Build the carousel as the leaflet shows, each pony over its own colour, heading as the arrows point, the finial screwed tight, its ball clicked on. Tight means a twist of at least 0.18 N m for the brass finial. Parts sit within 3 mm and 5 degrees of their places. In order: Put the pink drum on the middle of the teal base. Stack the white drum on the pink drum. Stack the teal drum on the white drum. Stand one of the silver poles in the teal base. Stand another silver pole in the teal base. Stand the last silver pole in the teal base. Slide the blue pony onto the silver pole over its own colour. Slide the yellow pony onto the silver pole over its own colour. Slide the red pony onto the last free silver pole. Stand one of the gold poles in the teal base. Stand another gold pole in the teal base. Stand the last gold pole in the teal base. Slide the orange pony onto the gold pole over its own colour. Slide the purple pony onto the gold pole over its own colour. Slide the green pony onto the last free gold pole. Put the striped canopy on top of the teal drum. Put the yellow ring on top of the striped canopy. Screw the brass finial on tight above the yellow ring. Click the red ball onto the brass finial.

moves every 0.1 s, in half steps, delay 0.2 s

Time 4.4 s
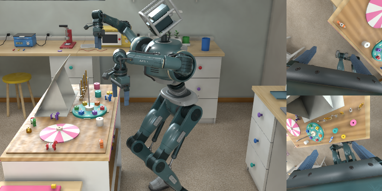C522 R428641804502593464513535593110e470623877 L475659629499600500450500587110e549617637

R459504509476538480500e493538504
R458504504476538480500e489536502
R456506502478536478500e487538501
R455508498479534476500e479536495
R454508493479532475500e477534494
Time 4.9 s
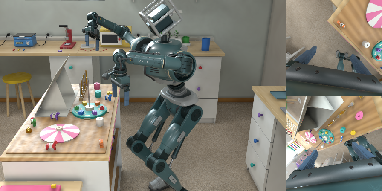C522 R417642806502583444550548573110e468633878 L475659629499600500450500587110e549617637

R455506489481532475500e475528492
R454504485484530474500e474522488
R453506483486528474500e471518485
R454504479488528474500e471512483
R456500477490528475500e472508481
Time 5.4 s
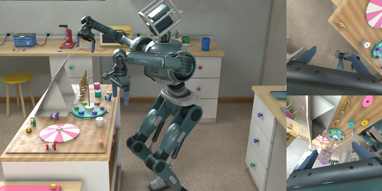C522 R405643803502572431578542546110e461640875 L475659629499600500450500587110e549617637

R458498478491526475500e472500481 Le500496502
R456498479495524478500e474494481 Le500498502
R454492479495526478500e473488477
R454488479497528477500e473480477 Le500498502
R459488482499526479500e480480481
